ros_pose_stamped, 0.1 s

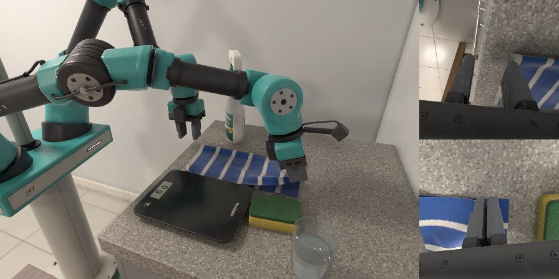R 900 -72 45, 32 2 -95, 7 -100 0, 2. L 587 64 48, 5 0 -100, 99 -10 5, 37. Camera 863 -576 390, -28 84 -47, 95 30 -4
right_pose: {position: {x: 0.8999, y: -0.0720, z: 0.0453}, orientation: {x: -0.986, y: -0.037, z: -0.163, w: 0.006}}
right_gripper: {position: 0.0020}
left_pose: {position: {x: 0.5875, y: 0.0641, z: 0.0476}, orientation: {x: 0.740, y: 0.672, z: 0.016, w: 0.017}}
left_gripper: {position: 0.0366}

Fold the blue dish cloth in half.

right_pose: {position: {x: 0.9000, y: -0.0733, z: 0.0465}, orientation: {x: -0.986, y: -0.037, z: -0.163, w: 0.006}}
right_gripper: {position: 0.0000}
left_pose: {position: {x: 0.5875, y: 0.0642, z: 0.0476}, orientation: {x: 0.740, y: 0.672, z: 0.016, w: 0.017}}
